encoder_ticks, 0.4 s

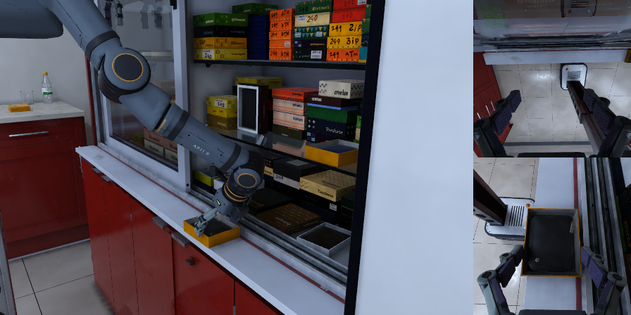R joints 17 26 33 62 -77 -131, 394 -344 26, -1 58 -82, 100 3 0, 98. L joints -1 136 118 132 -70 20, 402 337 552, 0 0 -100, 0 -100 0, 106. Torso joints 924. Camera -97 -1110 459, 57 78 -26, 81 -59 0
2239,2348,2427,2759,1177,553,98,2042,3592,3390,3549,1253,2280,106,924

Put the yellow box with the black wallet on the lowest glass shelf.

2167,2372,2569,2786,1146,631,95,2045,3588,3392,3545,1251,2283,106,924
